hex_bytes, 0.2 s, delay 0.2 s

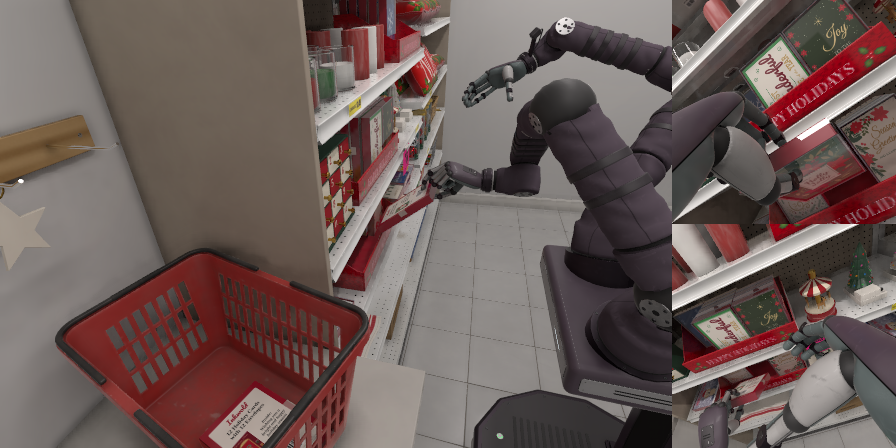R 428 253 1153, -54 57 -62, -71 9 70, 114, tips 15 -24 137, 21 109 141, 4 109 141, -13 110 136, -28 111 118. L 232 471 1002, -73 63 26, 59 78 -20, 8, tips 15 -25 139, 15 -59 140, 7 -37 65, -9 -37 58, -23 -35 52. Camera 694, -4 49 87, 100 8 0

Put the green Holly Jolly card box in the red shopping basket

8008008008008008000008008008008008008008008008008008008008008008008008008007FA7F8802FFF800800800800800800800800800800800800800800800
